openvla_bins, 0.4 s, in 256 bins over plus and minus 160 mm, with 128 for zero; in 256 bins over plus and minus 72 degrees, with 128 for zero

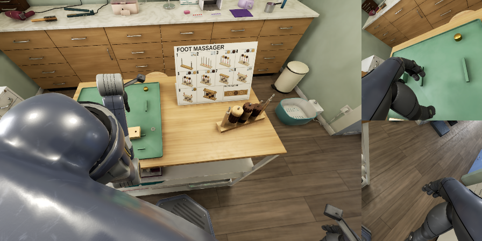R 410 355 432, -19 61 76, 91 -17 37, 96, tips 15 -12 123, 21 106 124, 4 106 125, -13 107 122, -28 104 102. L -257 -77 666, 1 56 83, 53 70 -48, 62, tips 15 -8 124, 24 -86 126, 6 -85 125, -10 -40 66, -22 -39 59. Base. Head 33 56. Camera 1496, 0 -56 -83

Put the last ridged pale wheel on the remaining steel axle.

128 128 128 128 128 128 255 128 128 128 128 128 128 128 128 128 128 128 128 128 128 128 56 149 121 128 121 117 169 128 128 128 128 127 128 128 127 128 128 128 128 128 128 128 128 128 128 128 128
